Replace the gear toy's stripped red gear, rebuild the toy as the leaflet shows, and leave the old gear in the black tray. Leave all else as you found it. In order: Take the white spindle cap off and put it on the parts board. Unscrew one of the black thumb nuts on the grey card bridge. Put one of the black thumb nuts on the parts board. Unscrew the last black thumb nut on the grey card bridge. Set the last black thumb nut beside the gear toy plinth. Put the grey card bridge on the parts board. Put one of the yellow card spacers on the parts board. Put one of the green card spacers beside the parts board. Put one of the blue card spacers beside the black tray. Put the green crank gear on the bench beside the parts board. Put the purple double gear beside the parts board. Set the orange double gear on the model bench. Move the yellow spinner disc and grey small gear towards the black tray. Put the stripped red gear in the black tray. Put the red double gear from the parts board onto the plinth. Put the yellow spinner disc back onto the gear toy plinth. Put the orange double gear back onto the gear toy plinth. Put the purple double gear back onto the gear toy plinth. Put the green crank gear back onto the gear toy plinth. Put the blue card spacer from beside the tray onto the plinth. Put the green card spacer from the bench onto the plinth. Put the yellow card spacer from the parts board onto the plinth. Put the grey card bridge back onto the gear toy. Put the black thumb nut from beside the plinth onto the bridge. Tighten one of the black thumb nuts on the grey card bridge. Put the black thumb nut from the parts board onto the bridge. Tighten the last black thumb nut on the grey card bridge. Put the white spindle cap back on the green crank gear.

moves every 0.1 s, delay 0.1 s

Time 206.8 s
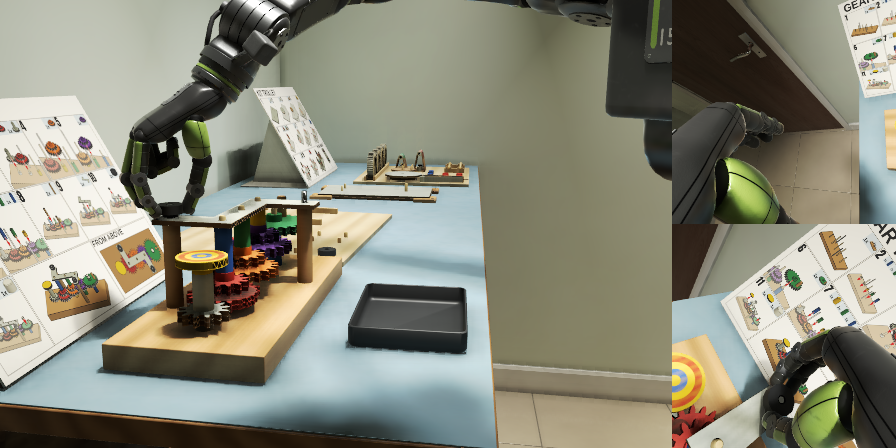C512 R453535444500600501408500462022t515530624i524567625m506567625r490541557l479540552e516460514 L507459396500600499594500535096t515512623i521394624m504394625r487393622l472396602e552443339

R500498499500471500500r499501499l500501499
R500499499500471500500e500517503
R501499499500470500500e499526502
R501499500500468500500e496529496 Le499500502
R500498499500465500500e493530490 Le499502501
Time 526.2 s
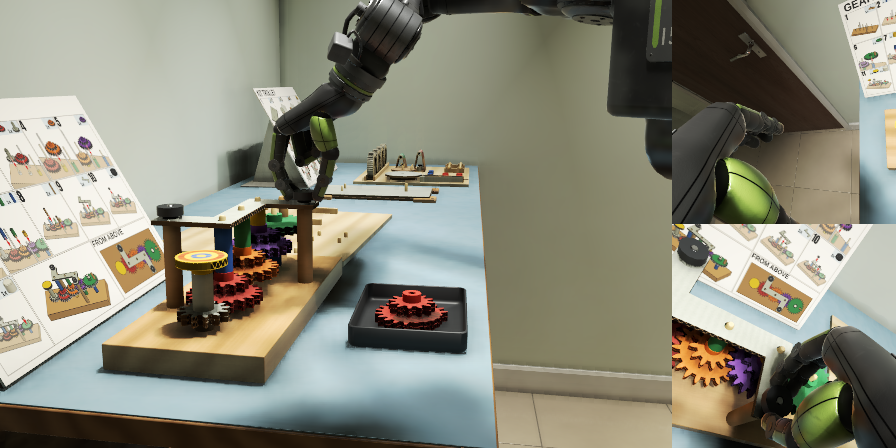C512 R490535469500600499420501560022t516529624i524566625m505565624r490542556l478542551e523466525 L508459396500600499594500535096t515512623i521394624m504394625r487393622l472396602e552443339

R500499498502554500500e470499461
R500500498501554500500e477496466
R500499499501538500500
R500499499501515500500e494496489
R500499499500503500500
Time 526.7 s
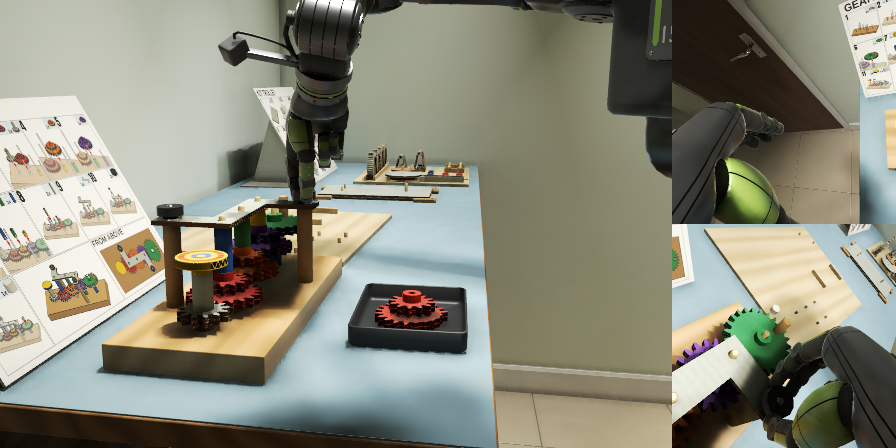C512 R490535469500600500490500599022t514529624i524565625m505565625r490543556l478542551e514464512 L507459396500600499594500535096t515512623i521394624m504394625r487393622l472396602e551443339

hold
Rt503514496m500494498
R501499499500498500500t502506498i500497499m500497499
R501499499500496500500t500499500i500501500m500501500
R501499499500496500500t500498500i500503500m500503500
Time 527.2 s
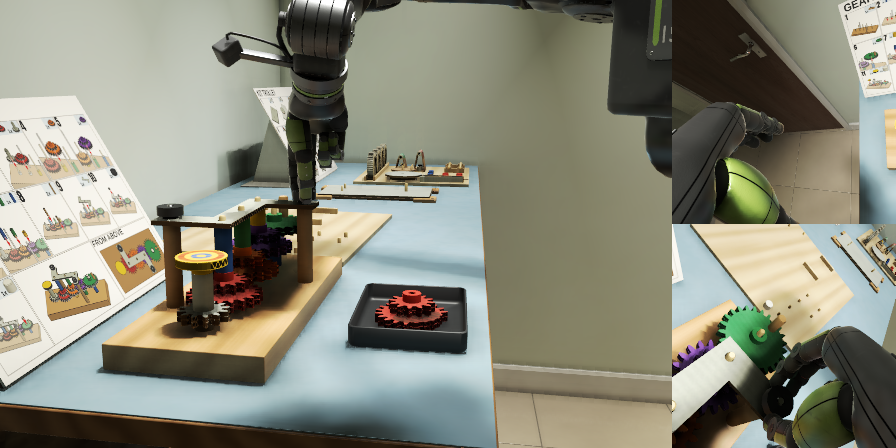C512 R490535469500600500492500600022t514528624i524565625m505565625r490543556l478542551e514464511 L508459396500600499594500535096t515512623i521394624m504394625r487393622l472396602e551443339

R501498500500495500500t500497500i500504500m500504500
R502498500500480500500
R502499499500460501500i500501500m500501500
R503499500500449501500t500499500m500501500r500499504l500499503e520496528
R503498500500447500500t501498500i500501500m501501500
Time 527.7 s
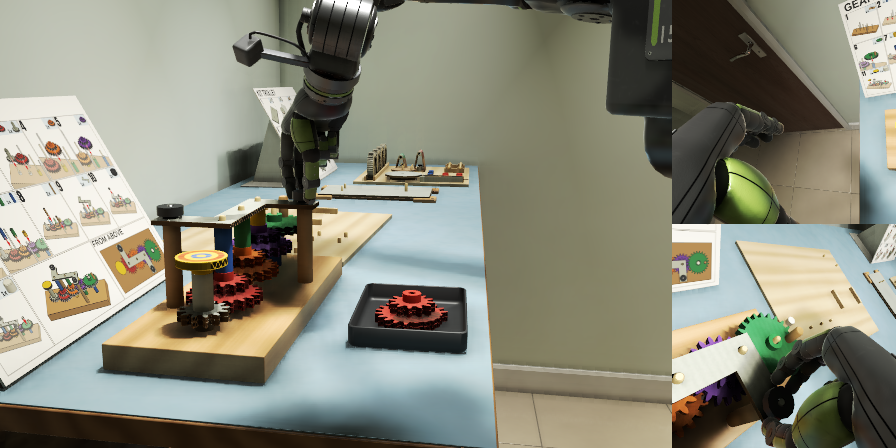C512 R489535469500600500450500587030t514525624i524570625m505570625r490543556l478542551e519463519 L507459396500600500594500535096t515512623i521394624m504394625r487393622l472396602e551443339

R503498500500446500500r500498506l501498506
R502499500500446501500t501499501r500500504l501499503
R501499500500448501500r500501503l500500503
R501498499500451500500r500500502l500500502
R501498499500455500500
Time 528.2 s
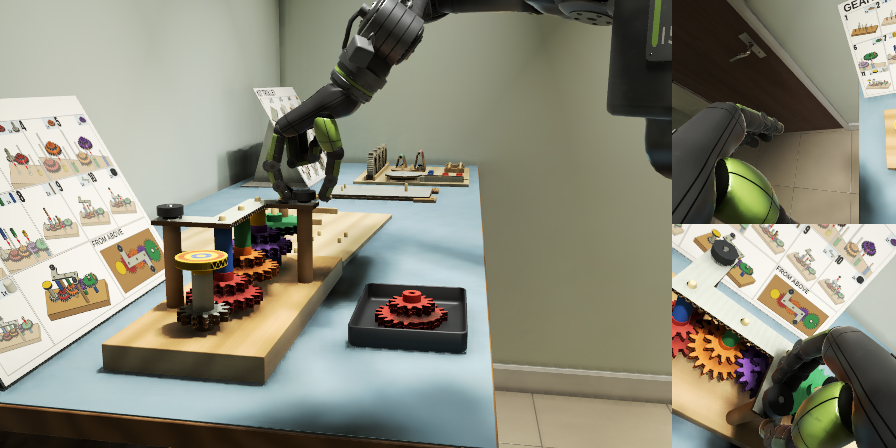C512 R490535469500600501401500514033t515523624i524571625m506571625r490542563l478540557e537467537 L508459396500600499594500535096t515512623i521394624m504394625r487393622l472396602e551443339

R501499500499459500500r500499501
R501499500499462500500r500499501l501500501
R501499500499463500500r500500501
R500498500499464500500r500500501
R500498500499466501500l500499501
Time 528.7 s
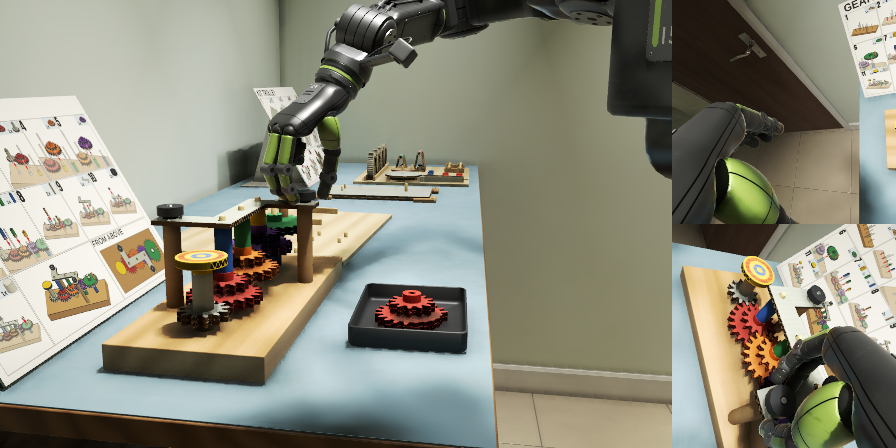C512 R490535469501600501420501440032t515523625i524571625m506571625r490541565l479540559e552471545 L508459396500600499594500535096t515512623i521394624m504394625r487393622l472396602e552443339

R500498500499465501500r500499501
R501499500500463500500
R501498499500463500500
R501498499500460500500
R501499500500453500500
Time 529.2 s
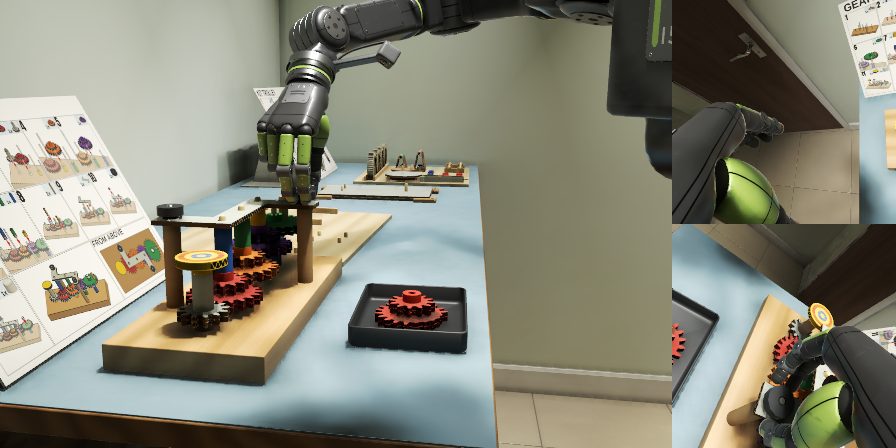C512 R490535469500600500482500402032t515523625i524571625m506571625r490540566l478539560e544469541 L507459396500600499594500535096t515512623i521394624m504394625r487393622l472396602e551443339

R501499499500449500500e462490474
R501499499500447500500
R501498499500446500500e460492465
R501499499500446500500
R501499500501446500500e468494463
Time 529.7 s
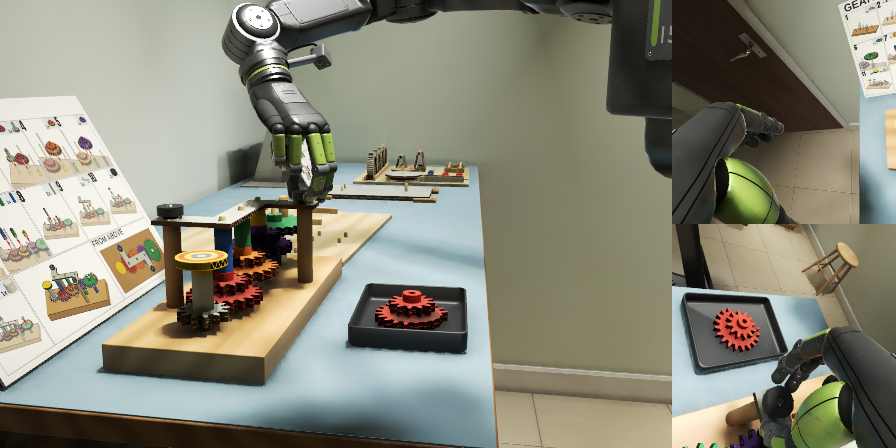C512 R490535469500600499564500424032t515523625i524571625m506571625r490540566l478539560e527465529 L507459396500600499594500535096t515512623i521394624m504394625r487393622l472396602e551443339

R502499500501445500500
R501498500501445501500e477496467
R501499499501446501500
R501499499501446500500e487490475
R501499500501446500500
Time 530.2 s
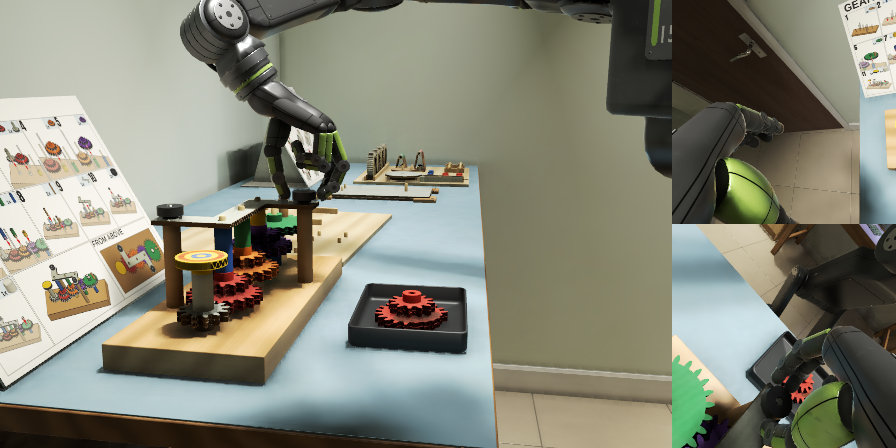C512 R490535469500600499597500526032t515523625i524571625m506571625r490540566l478539560e513462509 L508459396500600499594500535096t515512623i521394624m504394625r487393622l472396602e551443339

R501498501501456501500e494491486
R502498500501478501500
R501499500
hold
R501499500500500500500
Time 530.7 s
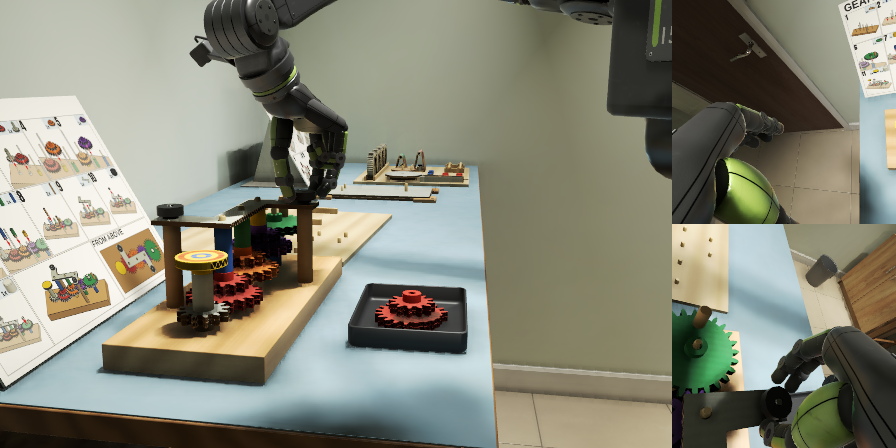C512 R490535470500600500572500569032t515523625i524571625m506571625r490540566l478539560e511459506 L508459396500600499594500535096t515512623i521394624m504394625r487393622l472396602e551443339

hold
hold
R501498499500502500500t500506500i500496501m500496501
R501498499500503500500
R501499499500504500500t500505500i500495500m500495500
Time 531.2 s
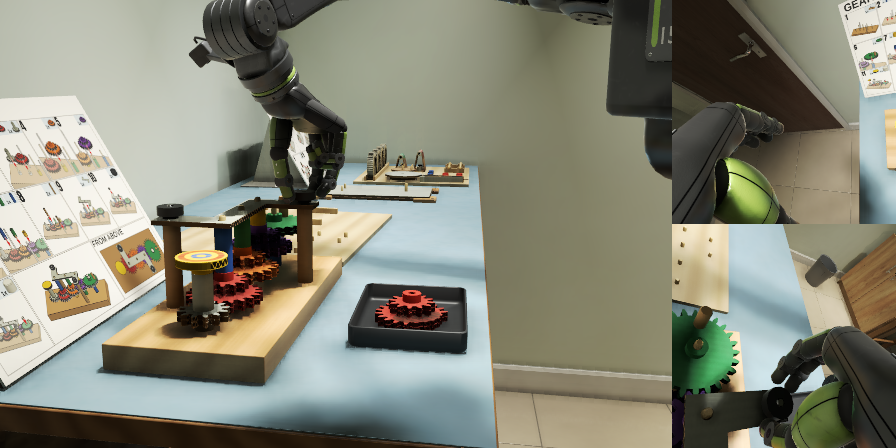C512 R490534470500600500573500568028t515526625i524569626m506569626r490540566l478539560e511459506 L508459396500600499594500535096t515512623i521394624m504394625r487393622l472396602e551443339

R501499499500507500500t500503499i500498499m500499499
R501499500500525501500t501509497i499496498m500496498r500501498l501501498
R501500500500544501500t502516495i499493498m500493497r500500497
R502499501500553500500t502516495i499492498m499492497r500500497l501500497e508505516
R502499501500554500500r500500497l501500497
